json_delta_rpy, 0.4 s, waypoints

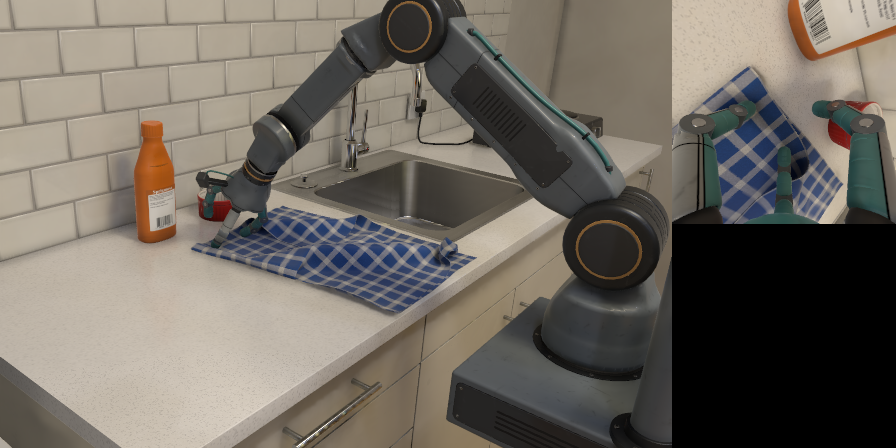R 746 72 937, 54 4 -84, 47 -84 27, 72, tips 0 -44 147, 38 22 146, -38 22 146. Camera -139 882 1412, 56 -74 -36, -78 -62 5

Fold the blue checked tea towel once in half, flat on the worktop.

{"arm": {"position": {"x": 27.9, "y": -20.6, "z": -1.8}, "rotation": {"roll": -0.5, "pitch": -0.1, "yaw": -6.2}, "grip": 0.52, "thumb": {"thumb_x": 0.0, "thumb_y": -0.5, "thumb_z": 0.2}, "index": {"index_x": 0.3, "index_y": 0.1, "index_z": -0.1}, "middle": {"middle_x": -1.0, "middle_y": 0.1, "middle_z": 0.3}}}
